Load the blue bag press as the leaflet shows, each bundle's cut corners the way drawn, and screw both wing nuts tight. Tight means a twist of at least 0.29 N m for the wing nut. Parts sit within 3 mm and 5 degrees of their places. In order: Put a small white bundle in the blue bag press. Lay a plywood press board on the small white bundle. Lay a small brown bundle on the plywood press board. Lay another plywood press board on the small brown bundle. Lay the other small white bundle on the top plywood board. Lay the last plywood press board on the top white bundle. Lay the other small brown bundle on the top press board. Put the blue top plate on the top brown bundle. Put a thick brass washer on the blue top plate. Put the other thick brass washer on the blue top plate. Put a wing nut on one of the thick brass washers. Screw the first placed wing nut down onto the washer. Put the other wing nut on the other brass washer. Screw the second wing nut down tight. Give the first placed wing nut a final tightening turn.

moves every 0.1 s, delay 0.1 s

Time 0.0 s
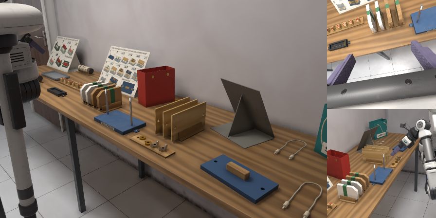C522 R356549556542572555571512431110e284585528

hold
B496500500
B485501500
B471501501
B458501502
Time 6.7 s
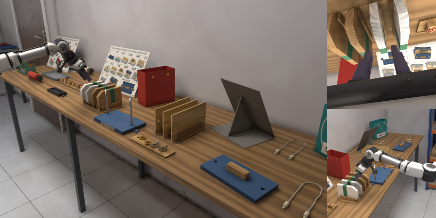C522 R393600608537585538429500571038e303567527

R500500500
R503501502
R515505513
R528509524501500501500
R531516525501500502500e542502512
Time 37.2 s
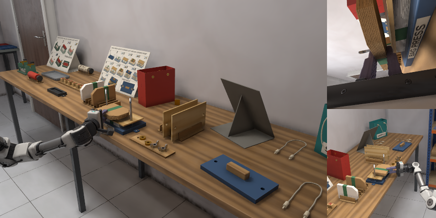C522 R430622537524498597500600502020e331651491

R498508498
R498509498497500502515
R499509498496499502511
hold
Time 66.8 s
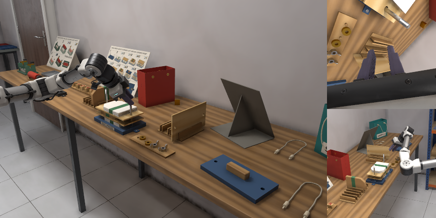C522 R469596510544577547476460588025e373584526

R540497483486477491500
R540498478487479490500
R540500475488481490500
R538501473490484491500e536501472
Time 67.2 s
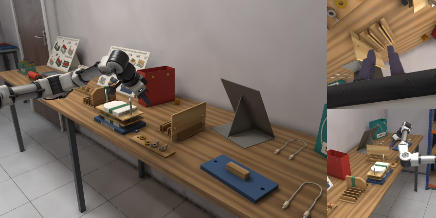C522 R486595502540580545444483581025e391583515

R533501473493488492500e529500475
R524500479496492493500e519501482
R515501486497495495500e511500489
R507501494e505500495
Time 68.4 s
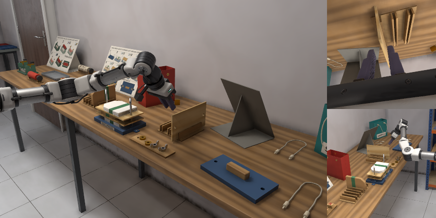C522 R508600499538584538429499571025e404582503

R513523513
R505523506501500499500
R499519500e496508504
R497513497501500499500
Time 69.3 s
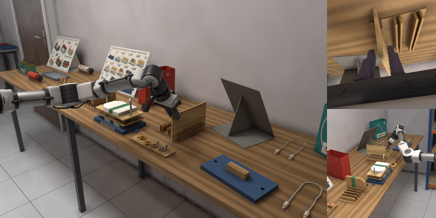C522 R510611501539584539430499571025e404586503

hold
hold
hold
hold
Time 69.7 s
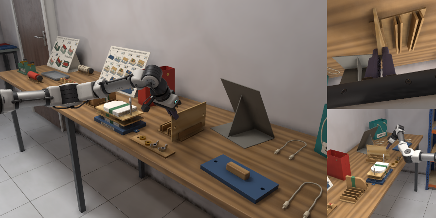C522 R510611501538584539430499571006e404587503

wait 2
R500495500
R500488500
R499478500
R498469502502502499500
R494461505505505499500
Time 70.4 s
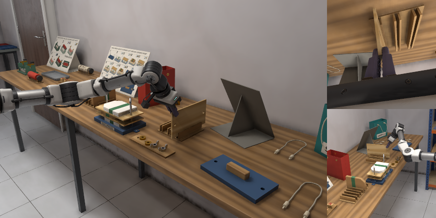C522 R510604501538584539430499571006e404582503

R487457509508510500500
R478461515513514500500e478483524
R471470521517517499500e466488533
R465482525521517499500
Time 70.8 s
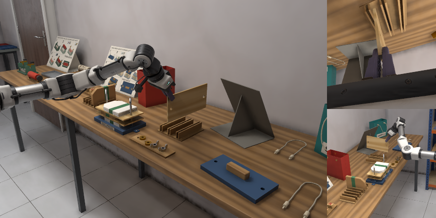C522 R503588506546577544442488581006e395576513

R461491527523517499500
R458498528524516499500
R457502528524516498500e436506532
R457503528525515498500e433505527
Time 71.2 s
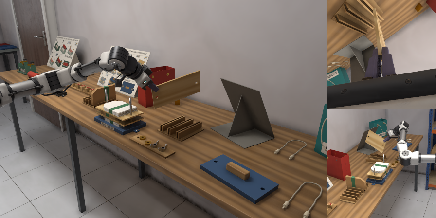C522 R486585517559560554463460584006e371579527

R456503528525515499500e430506521
R456504527525515499500e425506515
R457503527525516498500
R457502526525516498500
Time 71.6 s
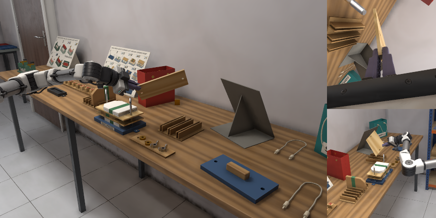C522 R467586529573537557481431570006e339581534

R456503526524515498500e418508493
R456503526524515498500e420506485
R456504525524515498500e424506478
R455504526523514499500e432506473
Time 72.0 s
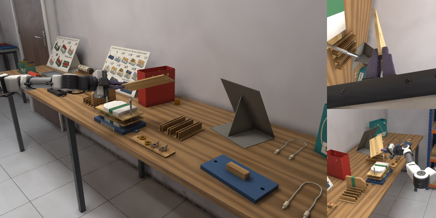C522 R448588540587516547493410544006e304584528

R455506526522514500500e439510469
R456508526520514500500e449509469
R458509525519513500500
R466512520515510500500
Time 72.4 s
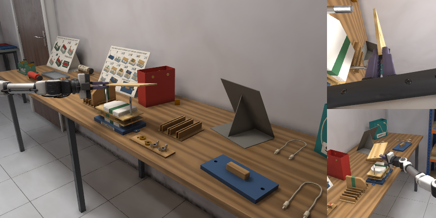C522 R429592550595505531500401514006e282588515

R475511515511507500500
R485509509506504500500
R493506505
hold
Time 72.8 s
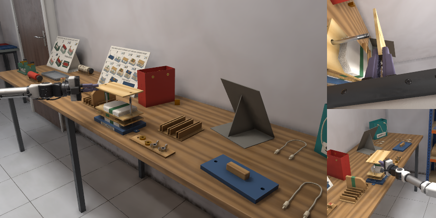C522 R419596556598502522502400500006e277592510

R500500500500500499500
hold
hold
hold
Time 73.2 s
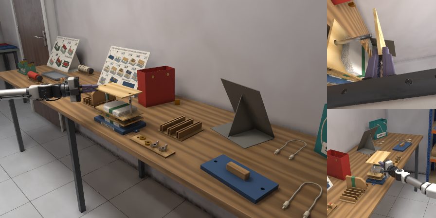C522 R419597556598501522501400500006e277593510

hold
R501503500
R502506500500501500500
R502506500
R500505500
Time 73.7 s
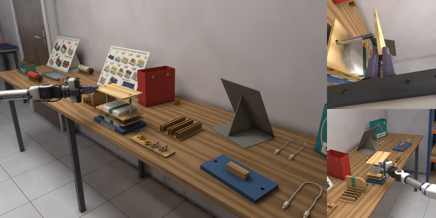C522 R420598556598502521502400500006e278594510

R500504500500500499500
R500504500
R500504500
R500505500
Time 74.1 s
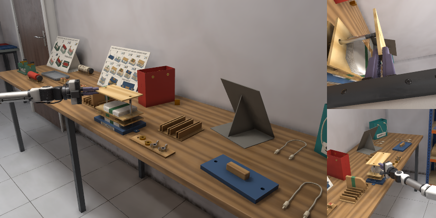C522 R420600556598501521501400500006e278596509

R500509500
R500514500
R499520500
R499526500
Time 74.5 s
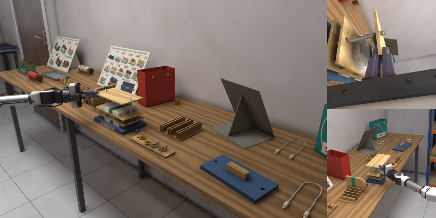C522 R420606556598501521501400500006e279601508

R500525500
R500520500
R500513500
R500508500
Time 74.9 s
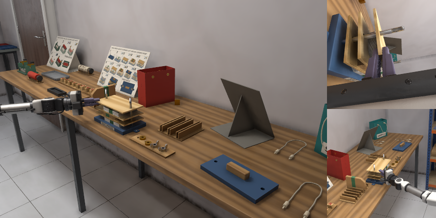C522 R420615556598501521501400500006e280609506

hold
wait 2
R500500500
R500500500500500500514
R500500500500500500508
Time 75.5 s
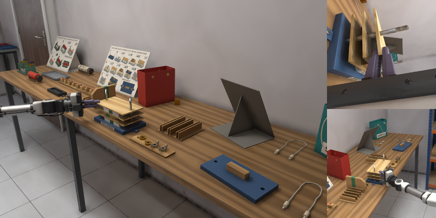C522 R420616556598501521501400500006e280609505

hold
hold
hold
hold
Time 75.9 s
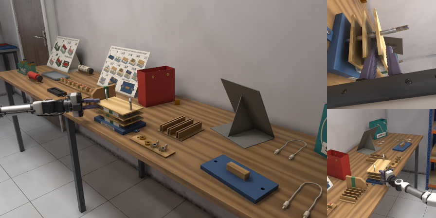C522 R420616556598501521501400500014e280609505

R499500500
R496500500
R491500498
R483499496
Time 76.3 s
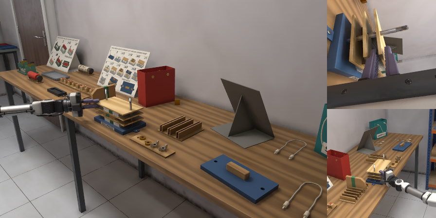C522 R418616555598501521501400500014e279609504

R477499496500499500523
R475499498497496500500
R476499500492493500500
R481498505487490499500
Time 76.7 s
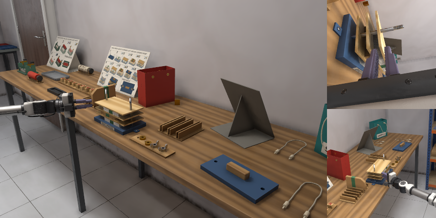C522 R408615555596502526501400505014e271607497

R487498510482486499500
R491498513479483499500
R493498514477481499500
R495497515477480499500
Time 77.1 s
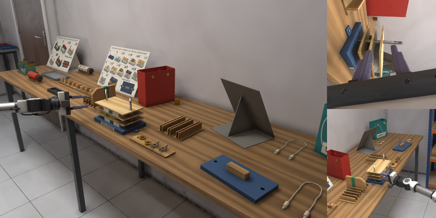C522 R403614560588511547494406534037e268601497

R496495516476481498500
R498491518476482498500
R500487521476482499500
R503483523475482499500
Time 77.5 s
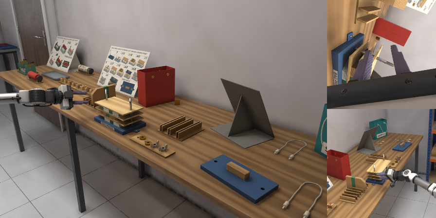C522 R402611568572529562479423561037e272589506

R505481524475482498500
R506480524475483498500
R505480524475483498500
R505481524475483498500
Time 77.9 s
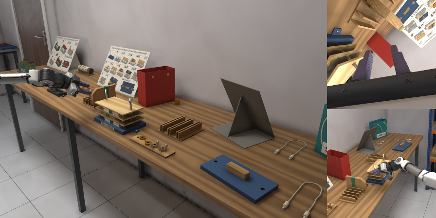C522 R404602579557551565458450576037e283572516

R504484524475484499500
R502490525474484500500
R501496526474485500500
R500501526476487500500
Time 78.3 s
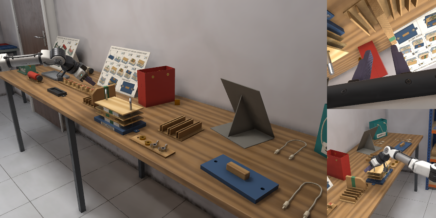C522 R405597590543573553439480577037e296563524

R498504523479489501500
R498504517484493501500
R499503510490496500500
R499502505496498500500
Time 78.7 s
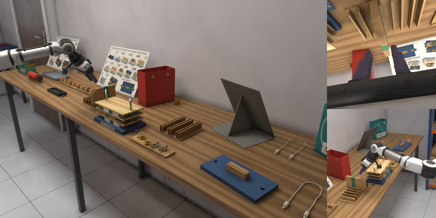C522 R404599597537585538430498572037e306563528

hold
hold
hold
R513505514500499500500
R526511526e535504511
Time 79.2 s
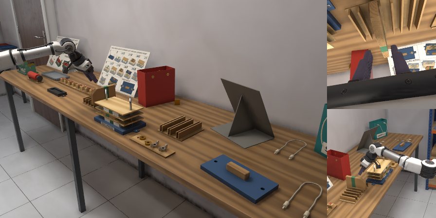C522 R404599598536585538430498571037e309563529

R529520527e538508511
R522523522e529511507
R512524514e517511504
R505523506e506511502
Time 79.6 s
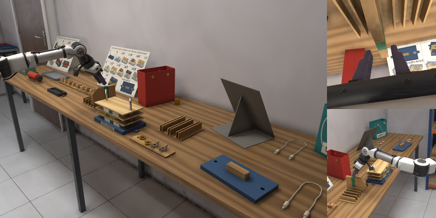C522 R415607609536585538429498571037e322567533

R499518500
R497513496
R497507497
hold
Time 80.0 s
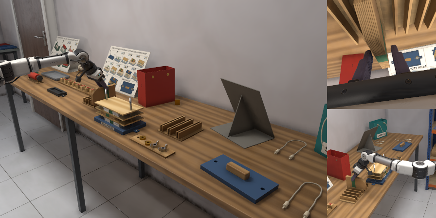C522 R415614609536585538429498571037e320570532

hold
R500500500500500500463
hold
hold
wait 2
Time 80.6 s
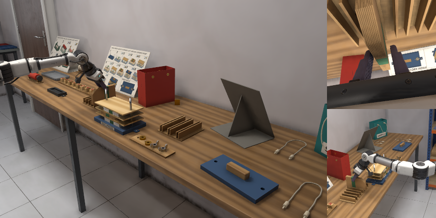C522 R415614608536585538429498571020e320570532

hold
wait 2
R500495500
R500488500
R500477500500499499500
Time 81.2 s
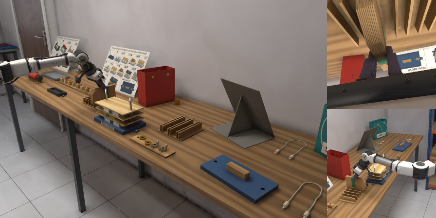C522 R415613608536585538429498571020e320570532

R500467499
R500457496500497496500e496479497
R502450494501494492500e492478496
R502445491501491488500e486479494
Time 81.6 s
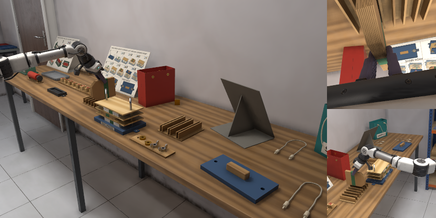C522 R415598607538583540427501568020e319562531

R503444489501488485500
R504446486502487483500
R505451481502486482500
R506462473501486480500e476492491
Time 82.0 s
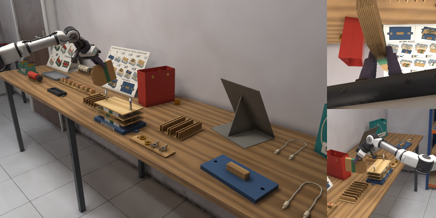C522 R417575602548572550418518554020e311556528

R508473466500485478500
R509485460500485476500
R511493455500485475500
R511497453500484475500
